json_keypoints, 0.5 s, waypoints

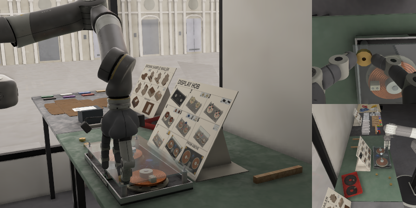R 360 -372 936, 0 0 -100, 19 98 0, 21, tips 0 -23 176, 30 94 176, 0 21 178, -30 95 176. Base. Camera -5 -1200 1292, 49 85 -19, 86 -50 -4
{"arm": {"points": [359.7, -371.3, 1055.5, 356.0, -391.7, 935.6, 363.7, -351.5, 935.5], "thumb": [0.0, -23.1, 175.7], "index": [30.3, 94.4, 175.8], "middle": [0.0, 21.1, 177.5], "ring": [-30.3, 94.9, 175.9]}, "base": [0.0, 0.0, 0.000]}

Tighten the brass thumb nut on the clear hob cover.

{"arm": {"points": [359.6, -371.4, 1055.4, 362.7, -396.3, 935.4, 357.1, -347.1, 935.3], "thumb": [0.0, -28.2, 176.0], "middle": [0.0, 24.7, 177.8], "ring": [-30.3, 95.1, 175.9]}}
